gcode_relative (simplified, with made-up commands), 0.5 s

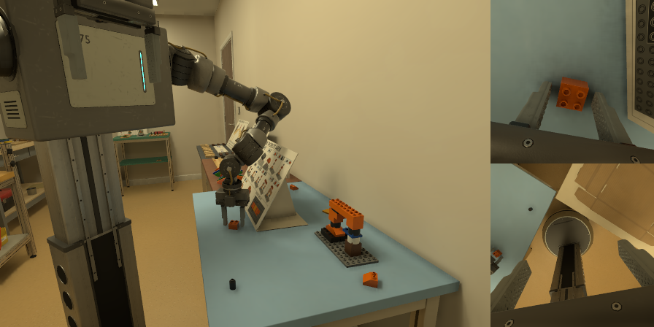R 363 -133 487, 0 0 -100, 0 -100 0, 110. L 226 316 21, 0 0 -100, 94 35 0, 52. Camera 739 -378 439, -53 81 -23, 84 54 -3

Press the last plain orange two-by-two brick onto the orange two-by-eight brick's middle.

T2 G91 G1 X0.1 Y0.2 Z-0.3 A0.0 B0.0 C0.0 S19.6
